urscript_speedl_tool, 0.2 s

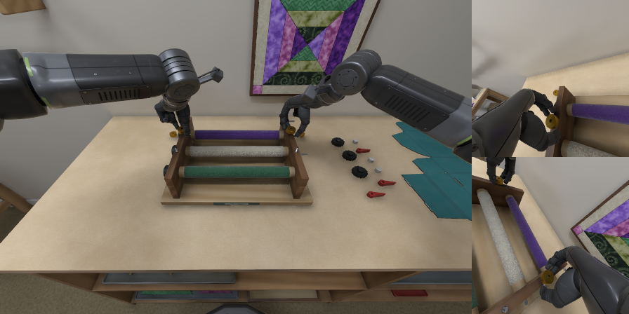R 175 330 456, 1 100 -1, -53 1 85, 34, tips 15 22 124, 24 72 126, 6 71 126, -10 40 61, -22 40 55. L -165 329 458, 0 100 0, 60 0 -80, 34, tips 14 -22 124, 24 -70 125, 6 -72 125, -10 -41 60, -22 -40 54. Base. Head 0 36. Camera 461, 0 70 71, 100 0 0

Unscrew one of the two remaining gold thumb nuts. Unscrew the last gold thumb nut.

speedl(in_tool([0.000, 0.003, 0.001, -0.01, 0.01, 1.86]), a=5) # right
rq_move(166) # right
set_thumb([0.000, 0.000, 0.000]) # right
set_index([0.000, 0.000, 0.000]) # right
set_middle([0.000, 0.000, 0.000]) # right
set_ring([0.000, 0.000, 0.000]) # right
set_little([0.001, 0.000, 0.007]) # right
speedl(in_tool([0.001, -0.001, 0.003, 0.00, -0.02, 1.85]), a=5) # left
rq_move(168) # left
set_thumb([0.003, -0.006, 0.000]) # left
set_index([0.000, 0.000, 0.000]) # left
set_middle([0.000, 0.000, 0.000]) # left
set_ring([0.000, 0.000, 0.011]) # left
set_little([0.001, 0.006, 0.017]) # left
set_base([0.000, 0.000, 0.00])
set_head([0.00, 0.00])
